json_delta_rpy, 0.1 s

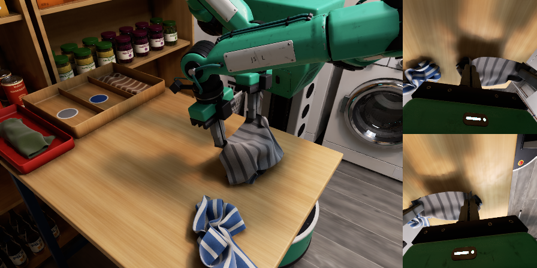R 341 114 110, 13 16 -98, -99 0 -13, 3. L 494 119 107, -14 16 -98, -99 -2 14, 3. Base. Camera 968 486 551, -60 -55 -58, -67 74 -1

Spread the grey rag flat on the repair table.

{"right": {"position": {"x": -0.5, "y": -14.0, "z": -6.5}, "rotation": {"roll": -0.7, "pitch": -0.2, "yaw": 0.0}, "grip": 0.03}, "left": {"position": {"x": 0.8, "y": -15.0, "z": -7.2}, "rotation": {"roll": -0.6, "pitch": -0.1, "yaw": 0.5}, "grip": 0.04}}
